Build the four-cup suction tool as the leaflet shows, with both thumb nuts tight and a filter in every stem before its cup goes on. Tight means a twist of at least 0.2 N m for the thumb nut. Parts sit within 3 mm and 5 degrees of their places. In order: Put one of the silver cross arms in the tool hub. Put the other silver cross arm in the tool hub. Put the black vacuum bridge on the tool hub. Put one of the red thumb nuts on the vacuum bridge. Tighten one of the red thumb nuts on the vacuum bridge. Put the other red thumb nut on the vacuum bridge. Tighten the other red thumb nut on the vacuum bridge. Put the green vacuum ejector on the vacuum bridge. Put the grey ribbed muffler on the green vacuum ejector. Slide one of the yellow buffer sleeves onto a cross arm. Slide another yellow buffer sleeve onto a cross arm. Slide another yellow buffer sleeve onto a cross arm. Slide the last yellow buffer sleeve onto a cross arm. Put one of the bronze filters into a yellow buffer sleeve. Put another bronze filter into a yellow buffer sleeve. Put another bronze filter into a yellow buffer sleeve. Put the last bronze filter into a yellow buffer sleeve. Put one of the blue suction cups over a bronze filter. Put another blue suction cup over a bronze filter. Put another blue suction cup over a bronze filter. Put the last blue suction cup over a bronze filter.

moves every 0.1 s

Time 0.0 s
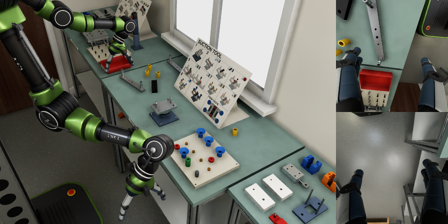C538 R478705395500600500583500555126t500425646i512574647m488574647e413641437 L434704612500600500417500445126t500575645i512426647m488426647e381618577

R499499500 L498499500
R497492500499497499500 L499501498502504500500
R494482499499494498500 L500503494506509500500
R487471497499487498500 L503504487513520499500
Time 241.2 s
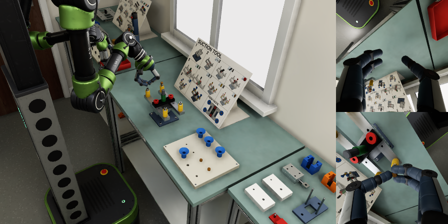C538 R476696555509600498401509511000t500492629i512507630m488510630e427658477 L426689601525596510517486598042t500530645i512471646m488471646e324647581

hold
hold
hold
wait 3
R501501500
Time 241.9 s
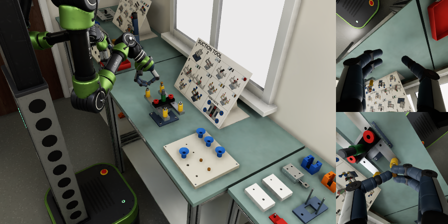C538 R476697555509600499401509511000t500492629i512507630m488510630e427658477 L426689601525596510517486598042t500530645i512471646m488471646e324647581

R502503500499500499500
R503505500498500499500
R503506500
R502506500499500499500
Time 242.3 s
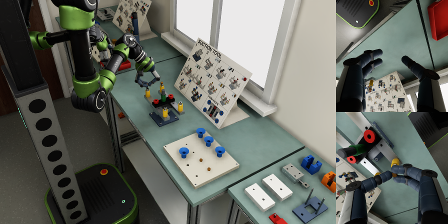C538 R477698555510599497401510511000t500492629i512507630m488510630e427658478 L426689601525596510517486598042t500530645i512471646m488471646e324647581

R501506500
R500505500
R499506500
R499506500
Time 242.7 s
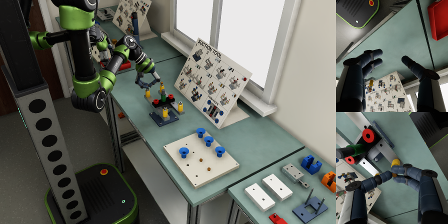C538 R477700555510599497401510511000t500492629i512507630m488510630e427658478 L426689601525596510517486598042t500530645i512471646m488471646e324647581

R499507500
R500507500
hold
hold
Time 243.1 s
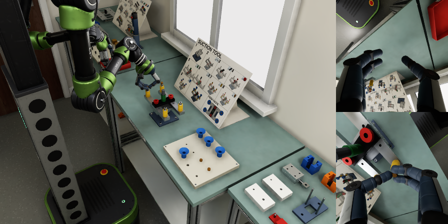C538 R477702555510599497401511511000t500492628i512507629m488509630e427658478 L426689601525596510517486598042t500530645i512471646m488471646e324647581

R500499499
hold
hold
hold
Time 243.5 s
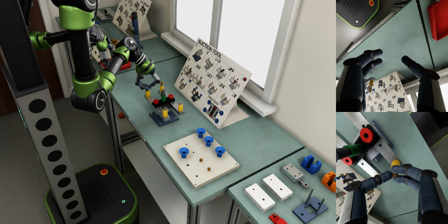C538 R477702555510599497401510511000t500492628i512507629m488509630e427658478 L426689601525596510517486598042t500530645i512471646m488471646e324647581

hold
hold
Rt500502499
Rt500499499i500502500m500499499
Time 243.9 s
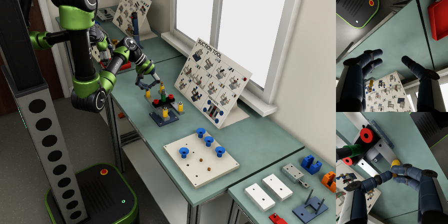C538 R477702555510599497401510511000t500492628i512507630m488509630e427658478 L426689601525596510517486598042t500530645i512471646m488471646e324647581

Rt500494501i500506501m500504500
Rt500491501i500509501m500506500
Ri500509501m500506500
Ri500507500m500505500
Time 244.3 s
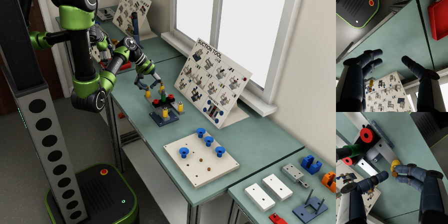C538 R477702555510599497401510511014t500484629i512515630m488515630e427658478 L426689601525596510517486598042t500530645i512471646m488471646e324647581

Ri500503500m500502500
Ri500500501
Ri500499500
Ri500499500
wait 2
R500487500
R501472500
